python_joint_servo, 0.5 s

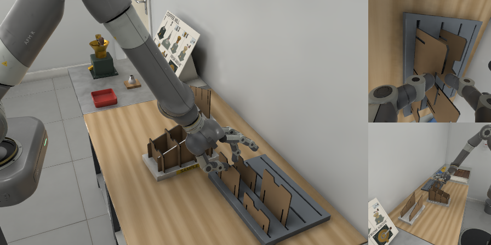R joints -18 35 -12 118 -23 -4 17, 671 54 114, 53 -1 -85, 81 32 49, 16, tips 0 -4 172, 30 97 172, 0 34 178, -30 97 172. Torso joints 855. Camera 415 -767 825, 13 83 -55, 99 -16 -1
arm.servo_j([-0.309, 0.609, -0.218, 2.057, -0.407, -0.076, 0.293])
arm.gripper.move(0.016)
arm.move_thumb(0.000, -0.004, 0.172)
arm.move_index(0.030, 0.097, 0.172)
arm.move_middle(0.000, 0.034, 0.178)
arm.move_ring(-0.030, 0.097, 0.172)
torso.move(0.855)

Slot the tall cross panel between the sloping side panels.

arm.servo_j([-0.336, 0.657, -0.247, 2.055, -0.374, -0.130, 0.307])
arm.move_thumb(0.000, -0.005, 0.171)
arm.move_index(0.030, 0.115, 0.163)
arm.move_ring(-0.030, 0.112, 0.165)
